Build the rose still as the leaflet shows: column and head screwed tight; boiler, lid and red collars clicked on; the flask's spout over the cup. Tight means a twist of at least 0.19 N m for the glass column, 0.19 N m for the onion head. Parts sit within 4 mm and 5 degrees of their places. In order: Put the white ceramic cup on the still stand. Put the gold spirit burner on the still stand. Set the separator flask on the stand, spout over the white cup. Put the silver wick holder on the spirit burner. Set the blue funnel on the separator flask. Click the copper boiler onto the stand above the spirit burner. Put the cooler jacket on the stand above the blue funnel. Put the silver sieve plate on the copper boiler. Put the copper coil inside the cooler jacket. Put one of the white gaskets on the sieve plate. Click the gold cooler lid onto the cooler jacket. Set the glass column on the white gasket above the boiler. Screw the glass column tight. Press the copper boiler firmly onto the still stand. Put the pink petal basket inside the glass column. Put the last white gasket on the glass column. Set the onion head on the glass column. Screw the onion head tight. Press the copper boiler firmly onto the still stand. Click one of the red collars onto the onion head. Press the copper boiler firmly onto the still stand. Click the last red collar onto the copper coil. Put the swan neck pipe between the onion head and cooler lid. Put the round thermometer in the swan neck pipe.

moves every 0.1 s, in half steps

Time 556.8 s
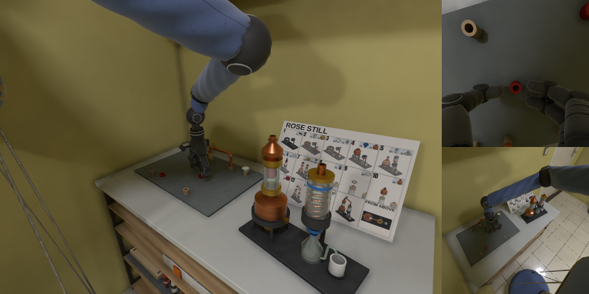C522 R472623477500600501453499588039t500468660i515529660m485530660e513495386

R496496500
Rt500502500i500499500m500498500
Rt500501499
Rt500501500i500499500m500499500
Ri500499500m500499500
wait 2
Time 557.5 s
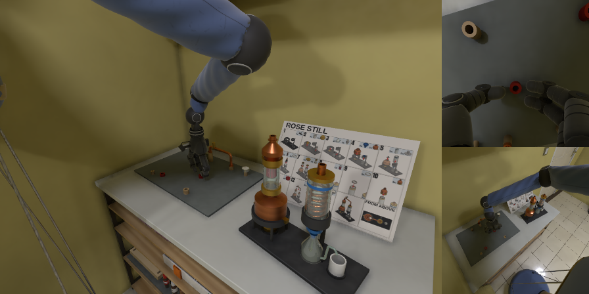C522 R472623477500600501453499588034t500471659i515528660m485527660e513495386

R500506500
R502514501m500501500
R500516500
R498514499
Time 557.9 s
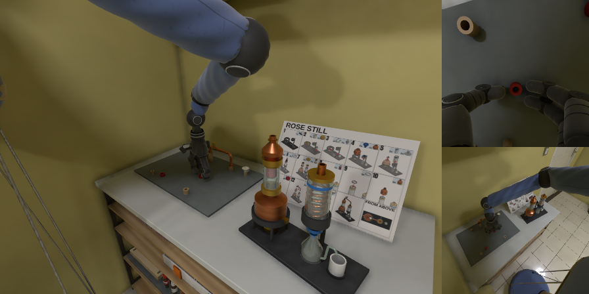C522 R473626477500600501453499588034t500471659i515527660m485528660e512496386

R498510499
R498506499
R498504499
R498504499
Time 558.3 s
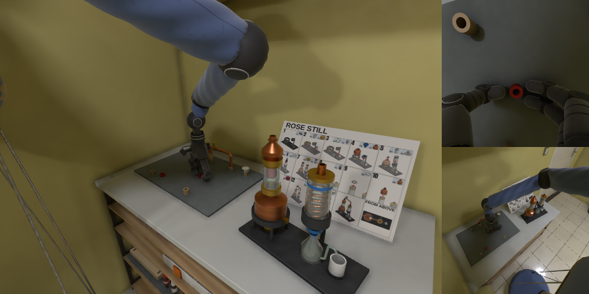C522 R473628477500600501453499588034t500471659i515527660m485528660e511497386

hold
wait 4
R498500499
hold
R497500501
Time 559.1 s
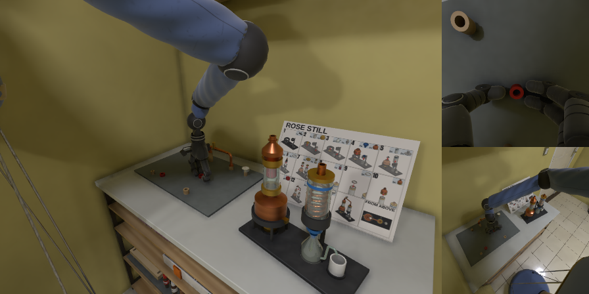C522 R473629477500600501453499588034t500471659i515527660m485528660e511498386

R497500501
hold
hold
Rt500505500i500495500m500495500
hold
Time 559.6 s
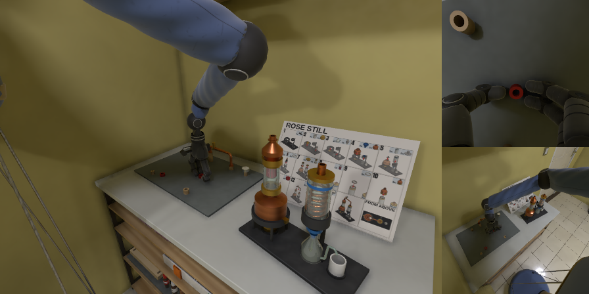C522 R473629477500600501453499588030t500473658i515525660m485526660e511498386

Ri500495500
Rt500503500i500495500m500495500
Ri500495500m500495500
Rt500502500i500495500
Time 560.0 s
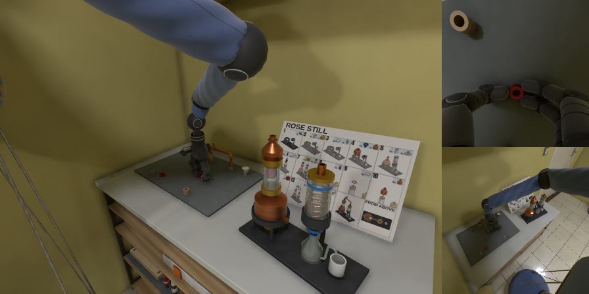C522 R473629477500600501453499588020t500477658i515519660m485520660e511498386

Rt500503500i500495500m500495500
Rt500503500i500495500m500495500
Rt500504500i500495500
Rt500499500i500500501m500495500
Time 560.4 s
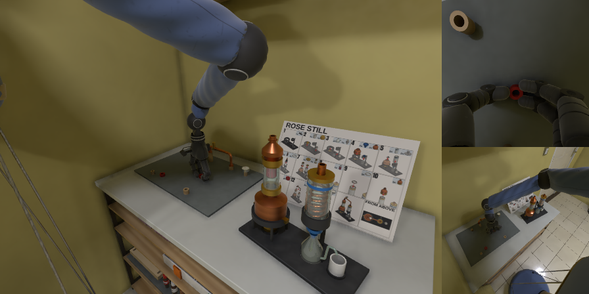C522 R473629477500600501453499588014t500479658i515515660m485516660e511498386

Rt500501500i500500499m500500499
Rt500502499i500498499m500499499
hold
Rt500503499i500497499m500498499
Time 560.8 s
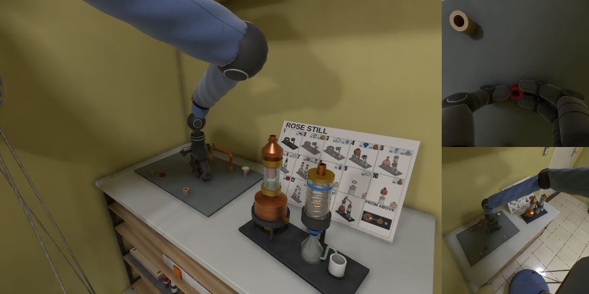C522 R473629477500600501453499588014t500479658i515515660m485516660e511498386

Rt500503499
hold
hold
R498496499
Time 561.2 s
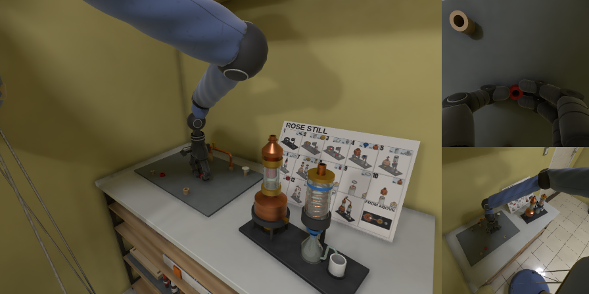C522 R473629477500600501453499588013t500479658i515515660m485516660e511498386

R498492499
R497484501
R496480500
R496478498
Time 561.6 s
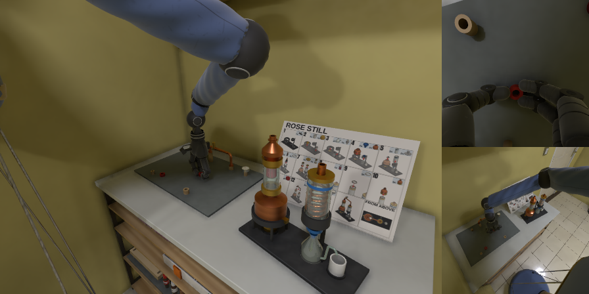C522 R473626477500600501453499588013t500479658i515515660m485516660e512497386

R498480499
R498486499
hold
hold
hold
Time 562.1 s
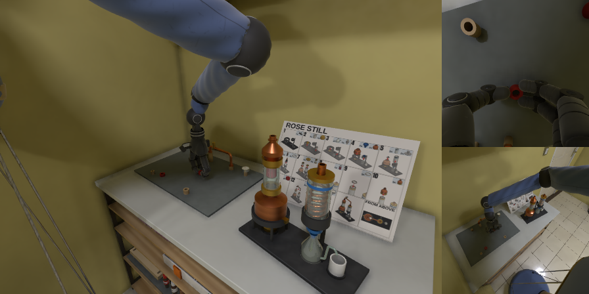C522 R473624477500600501453499588013t500479658i515515660m485516660e512496385

R501484498
R502470496
R505454489
R510446480
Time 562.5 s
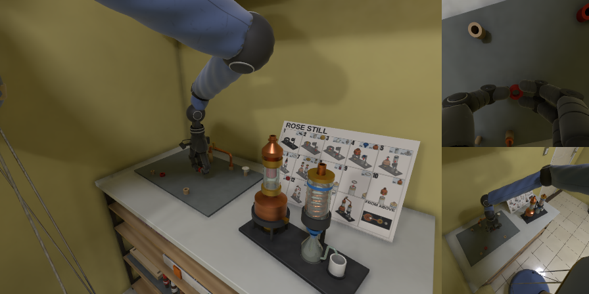C522 R473619476500600501453499588013t500479658i515515660m485516660e514493384

R516432472
R519426467500498500500e536450469
R527426460e542424474
R531426455e543424468
